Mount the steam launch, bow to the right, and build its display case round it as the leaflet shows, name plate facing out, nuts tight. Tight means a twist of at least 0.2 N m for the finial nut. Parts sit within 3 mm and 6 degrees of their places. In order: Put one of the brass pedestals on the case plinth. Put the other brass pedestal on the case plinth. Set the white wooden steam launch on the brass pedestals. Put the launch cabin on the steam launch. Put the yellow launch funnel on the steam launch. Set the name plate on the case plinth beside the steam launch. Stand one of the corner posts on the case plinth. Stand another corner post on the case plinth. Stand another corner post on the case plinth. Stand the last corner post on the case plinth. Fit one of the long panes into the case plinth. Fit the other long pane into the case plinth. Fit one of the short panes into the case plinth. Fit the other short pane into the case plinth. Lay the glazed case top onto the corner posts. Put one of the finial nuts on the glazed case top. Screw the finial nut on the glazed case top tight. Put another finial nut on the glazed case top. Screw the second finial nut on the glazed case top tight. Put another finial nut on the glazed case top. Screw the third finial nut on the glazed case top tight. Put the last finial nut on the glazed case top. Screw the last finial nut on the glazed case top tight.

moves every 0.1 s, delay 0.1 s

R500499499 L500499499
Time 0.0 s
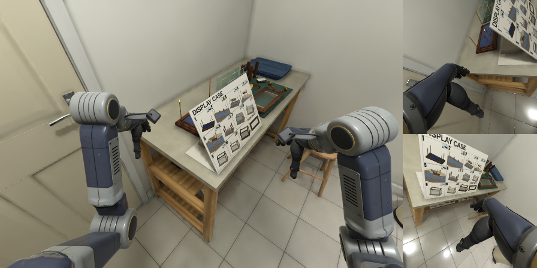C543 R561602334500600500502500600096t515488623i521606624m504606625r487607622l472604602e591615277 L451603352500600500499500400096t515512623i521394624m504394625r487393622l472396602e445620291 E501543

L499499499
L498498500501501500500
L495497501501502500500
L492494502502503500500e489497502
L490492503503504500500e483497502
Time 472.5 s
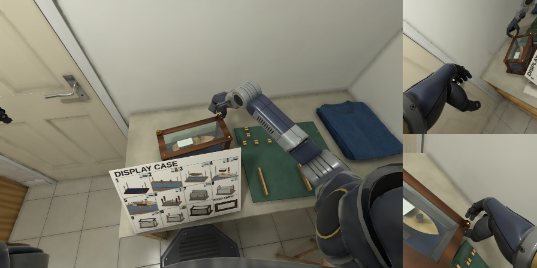C556 R518649374501600500455500590025t515527624i524566625m507567625r490540566l478539559e582612294 L385580302508598519465521409066t515494625i521413625m504413625r488412622l473411609e381590218 E491556

R503499500500455500500t500502500i500497500m500497500
R503500500499454500500t500504500i500496500m500495500
R502501500499454501500i500495500
R500503500500469502500t500503500i500495500m500495500
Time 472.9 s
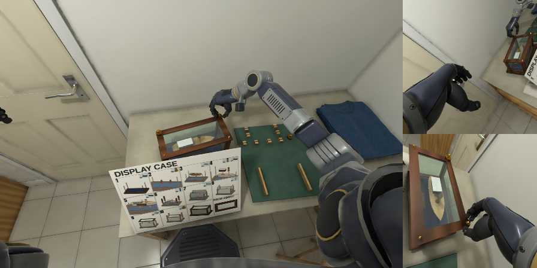C556 R519649374502600500405501531019t515529624i524563625m507563625r490540566l478539559e584604302 L385580302508598520465521409066t515494625i521413625m504413625r488412622l473411609e381590218 E491556

R500507499501491501500t500503500i500497500
R502508498500514499500t500503500
R503507498499534499500t500501500i500499500m500502502e513514479
R503507498499544500500t501507498i499496499m500499500r500500499l501500499
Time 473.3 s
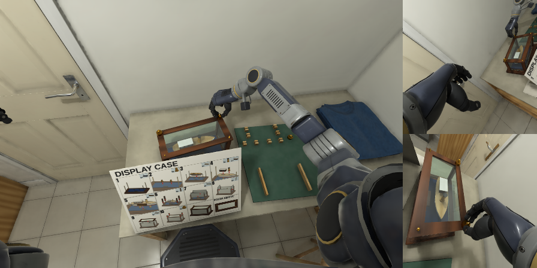C556 R519650375500600501404500530012t515531624i524559625m507558623r490540566l478539559e582602305 L385580302508598520465521409066t515494625i521413625m504413625r488412622l473411609e381590218 E491556

R502507498499546500500t502513496i499493498m499496499r500500497l501500497
R501506499499546500500t502515495i499493497m499495499
R500506499500546500500m500495500r500500497l501500497
R500506499500547500500t501513496r500500497
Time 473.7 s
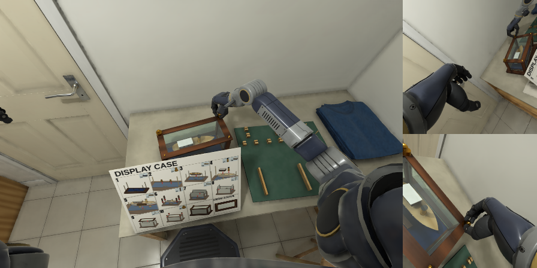C556 R518650375500600500445500583006t515535623i523556624m506557622r490540563l479539557e584609296 L385580303508598520465521409066t515494625i521413625m504413625r488412622l473411609e381590218 E491556

R500506499499550500500l501501498
R500506500499552500500r500500497l500500498e469507511
R500506500500552500500e467500518
R500506500500552500500i499496499r500501497l500500498e462496521
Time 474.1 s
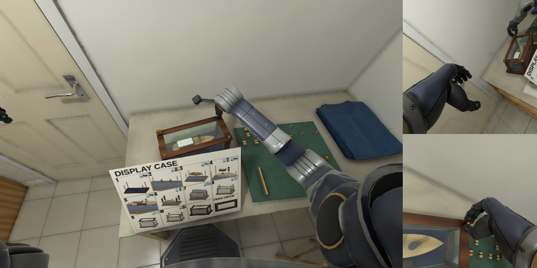C556 R518650376500600500517500599006t515535623i524555624m506556623r490540560l479540554e573615297 L385580303508598520465521409066t515494625i521413625m504413625r488412622l473411609e381590218 E491556

R500506500500552501500e459491523
R500505500500548501500t500510497i499497499m500497499
R500500499500529500500t500503499i500499500m500499500r500499501l500500501
R500496499t500499500i500501500m500501500
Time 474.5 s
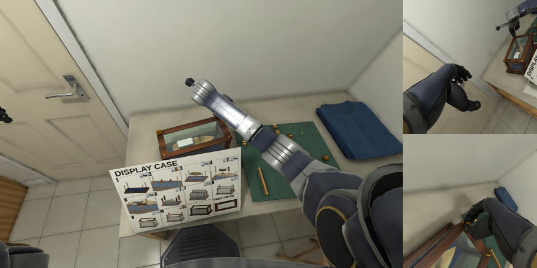C556 R518650376500600500577500563006t515535623i523556624m506557623r490540558l479540552e557611306 L385580303508598520465521409066t515494625i521413625m504413625r488412622l473411609e381590218 E491556

R500495499t501497500i500502500m500501500
Rt500496500i500504499m500502499
Rt500495500i500505500m500503499
Rt500496501i500507501m500505501r500500502l501499502
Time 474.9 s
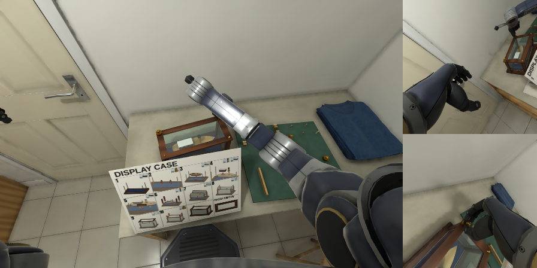C556 R518649375500600500579500561011t515532623i524558624m506560623r490539559l478540553e555610306 L385580302508598519465521409066t515494625i521413625m504413625r488412622l473411609e381590217 E491556

Rt500497501i500506501m500505502r500501505l500499504
R502500500i500504501m500504502
Rt500499500i500502501r500501503l500500503
R503500499i500502500r500500502
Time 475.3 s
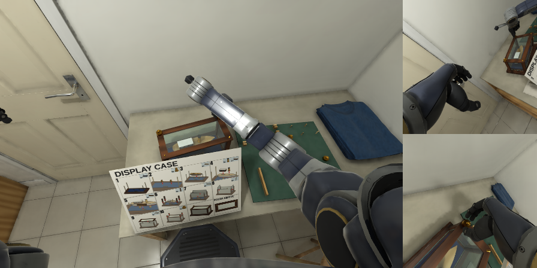C556 R518649375500600500579500561022t515528624i524565625m506565625r490540563l478539557e555610307 L385580302508598520465521409066t515494625i521413625m504413625r488412622l473411609e381590218 E491556

Ri500501500m500501500r500500502l501500502
hold
Rr500500501
hold
R501500499500489500500
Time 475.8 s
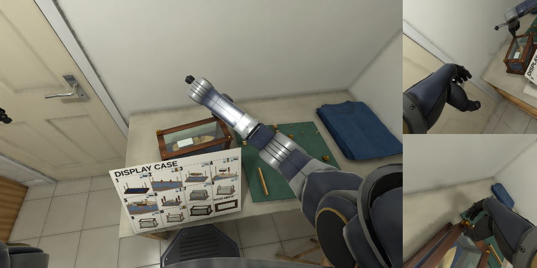C556 R518649375500600500579500561024t515527624i524567625m506567625r490540566l479539559e555610307 L385580302508598520465521409066t515494625i521413625m504413625r488412622l473411609e381590218 E491556

R501499499500471500500
R501499498500459500500e534510482
R501499497500455500500
R501499497500454501500
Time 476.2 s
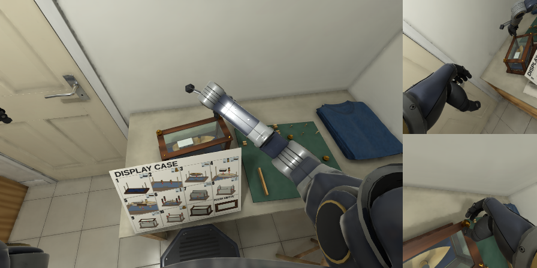C556 R518649375501600500543500590024t515527624i524567625m506567625r490540566l479539559e564613302 L385580302508598519465521409066t515494625i521413625m504413625r488412622l473411609e381590217 E491556

R501499498500454501500e532501482
R501500499500454500500
R502500499500455500500
R502499499500455501500e524485502
